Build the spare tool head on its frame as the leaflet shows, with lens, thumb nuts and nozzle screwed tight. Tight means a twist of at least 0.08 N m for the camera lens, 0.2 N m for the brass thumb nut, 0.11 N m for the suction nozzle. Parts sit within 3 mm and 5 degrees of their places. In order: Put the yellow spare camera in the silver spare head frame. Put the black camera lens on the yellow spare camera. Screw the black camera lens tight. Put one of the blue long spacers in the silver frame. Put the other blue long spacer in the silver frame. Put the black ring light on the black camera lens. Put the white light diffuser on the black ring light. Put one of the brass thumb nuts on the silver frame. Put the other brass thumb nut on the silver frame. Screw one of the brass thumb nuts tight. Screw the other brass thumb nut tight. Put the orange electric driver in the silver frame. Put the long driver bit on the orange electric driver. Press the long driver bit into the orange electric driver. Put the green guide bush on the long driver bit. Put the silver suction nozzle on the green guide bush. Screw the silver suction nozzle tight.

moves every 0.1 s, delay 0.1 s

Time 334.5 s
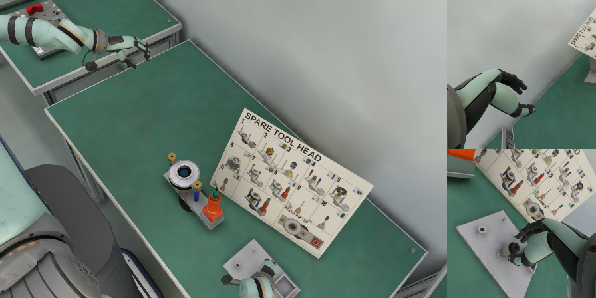C556 R551756310500600501560500580034t513516604i520562605m506563605e507674236 L457690446543589511421544457034t513484605i520438606m505438605e346655427

R499508500
R499504499
R499500499499500500500
hold
hold
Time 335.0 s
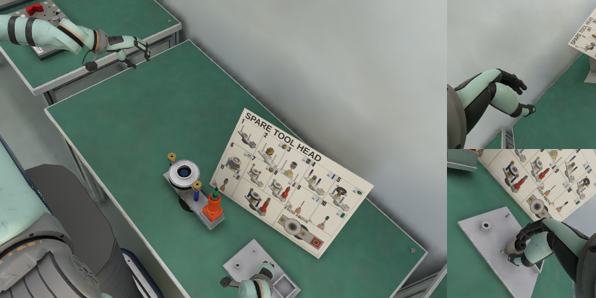C556 R550760310500600500560500580034t513516604i520562605m506563605e507677238 L457690446543589511421544457034t513484605i520438606m505438605e346655427

Rt500503500i500498500m500497500
Rt500505500i500496500m500495500
hold
Rt500504500i500496500m500495500
Rt500504500i500496500m500495500
Ri500496500m500495500
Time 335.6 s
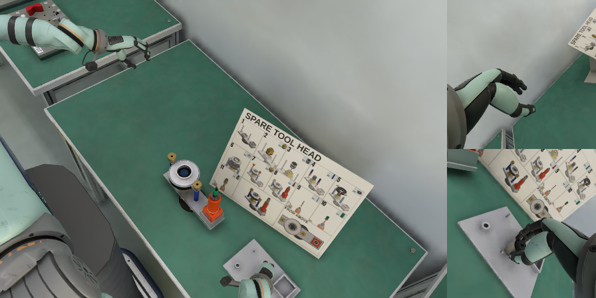C556 R550760310500600500560500580025t513521604i520558605m506558605e507677238 L457690446543589511421544457034t513484605i520438606m505438605e346655427

Rt500499500i500496500m499500500
Rt499500500i500500501m500499499
Rt500505499i500499500m500497499
Rt501510498i499498499m500495498
R500498499t501509498
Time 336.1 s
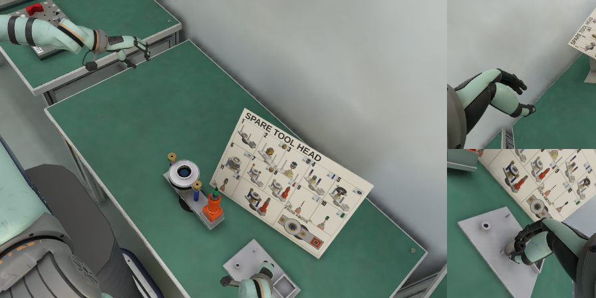C556 R550760310500600500560500580023t513521605i520556606m506556605e507677238 L457690446543589511421544457034t513484605i520438606m505438605e346655427

R500495499t501509498i499497499
R499490500501499500500i500496499m500495499
R497484503501496500500
R495478506500491500500
R492473510500484500500
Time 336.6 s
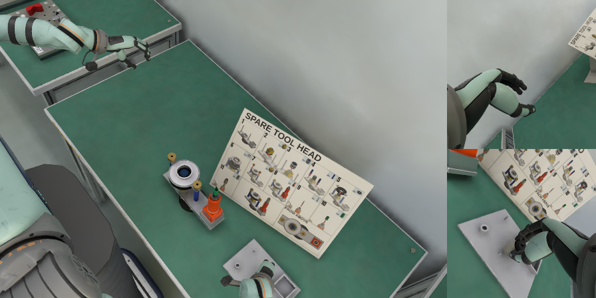C556 R550757311500600500558500581021t513522604i520555605m506555605e508674236 L457690446543589511421544457034t513484605i520438606m505438605e346655427

R489472513500478500500t500510498m499494498
R487473515500475501500t500511498i499496499
R486474517500473501500t500511497
R486474518500472501500
R486474518500471500500i499495499
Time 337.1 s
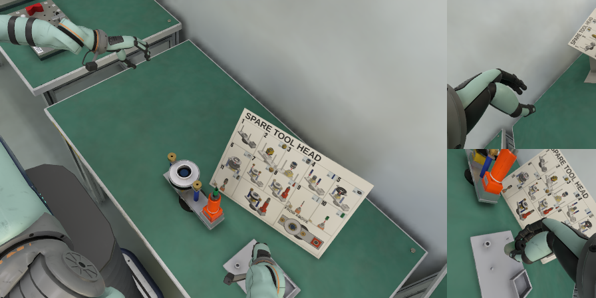C556 R545743319500600500521500598020t513523605i520555605m505555606e520657240 L457690446543589511421544457034t513484605i520438606m505438605e346655427

R485475518500471500500
R485476518500471501500
R486476518500471501500
R486475519500471501500
R485476519500471501500
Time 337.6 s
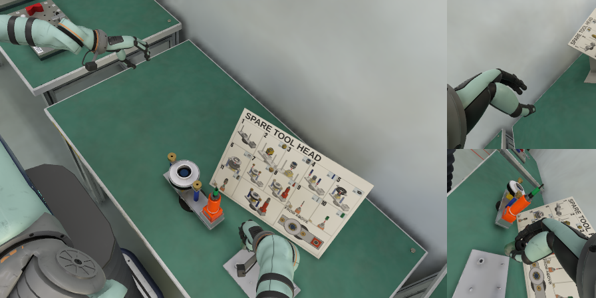C556 R537730328501600500468500595020t513523604i520555605m505555606e524654246 L457690446543589511421544457034t513484605i520438606m505438605e346655427

R486476519500471500500
R486476518500471500500
R486476518499472501500
R486476518499472501500
R486476518500471500500
